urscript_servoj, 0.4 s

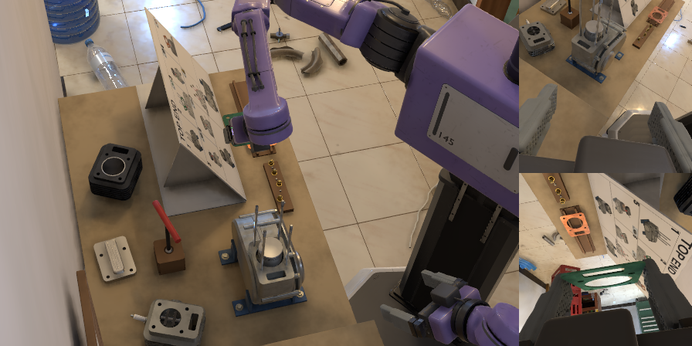R joints 120 84 54 135 11 162 100, 297 -394 325, -31 -47 -83, 83 -55 0, 73. L joints 98 65 73 124 -32 -51 -49, 395 63 355, -10 -80 -59, -99 13 0, 94. Torso joints 847. Base. Camera 1100 268 1592, -47 -37 -80, -66 75 5
servoj([2.1011, 1.4701, 0.9412, 2.3543, 0.1959, 2.8299, 1.7430]) # right
rq_move(57) # right
servoj([1.7150, 1.1284, 1.2772, 2.1582, -0.5609, -0.8920, -0.8621]) # left
rq_move(0) # left
set_torso([0.847])
set_base([0.000, 0.000, 0.0000])

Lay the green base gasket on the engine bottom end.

servoj([2.2820, 1.1223, 0.8496, 2.2195, 0.6435, 2.6535, 2.0151]) # right
rq_move(70) # right
servoj([1.7995, 1.1250, 1.2217, 2.1626, -0.5133, -0.8932, -0.8685]) # left
set_torso([0.836])
set_base([0.000, 0.000, 0.0003])
